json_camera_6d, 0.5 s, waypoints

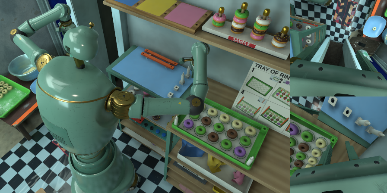R 275 -96 1319, 2 64 77, -14 -76 64, 40. L -472 -366 1535, 3 64 77, -82 -42 38, 110. Base. Camera 1105, -3 -64 -77
{"right": {"position": [0.275, -0.096, 1.319], "rotation": [-0.990, 0.121, -0.068, -0.136, -0.760, 0.636], "gripper": 0.040}, "left": {"position": [-0.472, -0.366, 1.535], "rotation": [-0.565, 0.649, -0.510, -0.825, -0.418, 0.381], "gripper": 0.110}, "base": [0.000, 0.000, 0.000]}

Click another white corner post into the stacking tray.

{"right": {"position": [0.227, -0.153, 1.386], "rotation": [-0.991, 0.118, -0.056, -0.127, -0.763, 0.634], "gripper": 0.040}, "left": {"position": [-0.472, -0.365, 1.535], "rotation": [-0.564, 0.649, -0.510, -0.825, -0.417, 0.382], "gripper": 0.110}, "base": [0.000, 0.000, 0.000]}
